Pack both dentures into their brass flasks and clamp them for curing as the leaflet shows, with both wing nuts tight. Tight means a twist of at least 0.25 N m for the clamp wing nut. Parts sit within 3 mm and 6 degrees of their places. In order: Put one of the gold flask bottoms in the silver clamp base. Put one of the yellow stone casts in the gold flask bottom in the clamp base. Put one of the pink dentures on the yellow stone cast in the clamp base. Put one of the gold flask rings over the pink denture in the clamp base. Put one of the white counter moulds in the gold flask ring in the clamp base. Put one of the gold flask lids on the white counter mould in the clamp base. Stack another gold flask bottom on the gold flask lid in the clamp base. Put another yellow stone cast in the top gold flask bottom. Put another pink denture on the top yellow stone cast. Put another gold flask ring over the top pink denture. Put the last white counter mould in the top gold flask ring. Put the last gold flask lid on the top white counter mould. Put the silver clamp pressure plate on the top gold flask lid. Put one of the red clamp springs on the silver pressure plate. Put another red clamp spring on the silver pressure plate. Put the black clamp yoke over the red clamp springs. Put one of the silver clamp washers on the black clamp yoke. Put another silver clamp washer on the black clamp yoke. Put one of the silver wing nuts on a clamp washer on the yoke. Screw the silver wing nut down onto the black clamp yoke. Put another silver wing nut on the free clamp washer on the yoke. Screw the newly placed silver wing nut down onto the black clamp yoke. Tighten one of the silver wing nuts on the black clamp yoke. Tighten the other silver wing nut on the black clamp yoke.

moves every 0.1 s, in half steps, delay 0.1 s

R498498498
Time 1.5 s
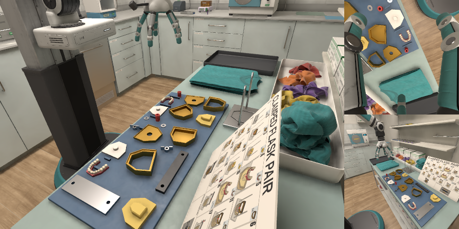C533 R488542456500600500534500594158t500410647i585472647m553573647r447573647l415472647e408424487

B504499500
B513498500
B525497500
B535495500
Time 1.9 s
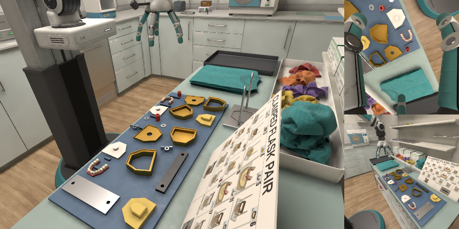C533 R490542454500600500534500594158t500410647i585472647m553573647r447573647l415472647e410424486

R504502497 B541494501
B543493501
B541494500
B534495500
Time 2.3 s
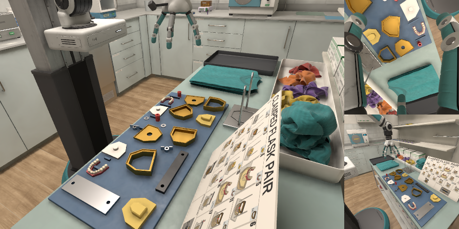C533 R506542446500600500534500594158t500410647i585472647m553573647r447573647l415472647e424424478

B523497500
B511498500
hold
hold
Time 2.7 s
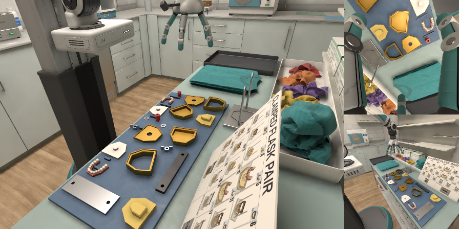C533 R514542442500600500534500594158t500410647i585472647m553573647r447573647l415472647e433424473

hold
hold
hold
hold
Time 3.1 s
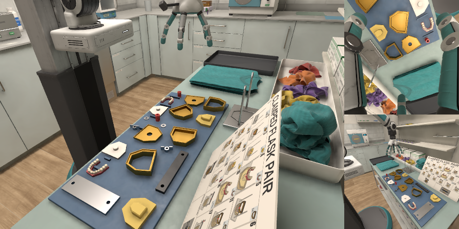C533 R514542442500600500534500594158t500410647i585472647m553573647r447573647l415472647e434424473

hold
R495516497500492500500t500501500i499500500m499499500r501499500l501500500
R495538495500484500500t500504500i496501500m497496500r503496500l504501500
R492572491500470500500t500508500i493503500m495494500r505494500l507503500
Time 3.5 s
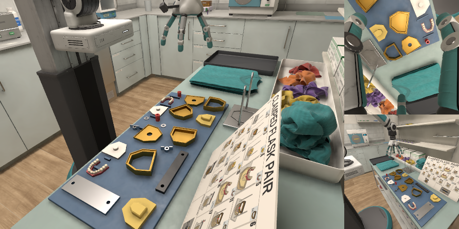C533 R513545442499600500530500595158t500411647i585472647m552572647r448572647l415472647e435424473

R490600488500456500500t500510500i491503500m494492500r506492500l509503500
R487620484500448498500t500510500i490503500m494492500r506492500l510503500
R484626483500446498500t500508500i490503500m494491500r506491500l510503500
R484628483500446498500t500506500i490503500m494491500r506491500l510503500
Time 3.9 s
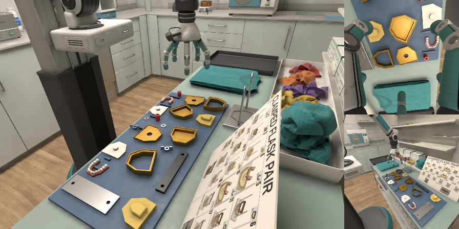C533 R512567439499600500498500600138t500423647i574476647m545562647r455562647l426476647e445430468

R485626485500446498500t500505500i490504500m494491500r506491500l510504500
R487612486500450498500t500506500i490504500m494491500r506491500l510504500
R490594488500458498500t500507500i491503500m498497500r502497500l509503500
R492566491500470498500t500508500i496501500m497497500r503497500l504501500
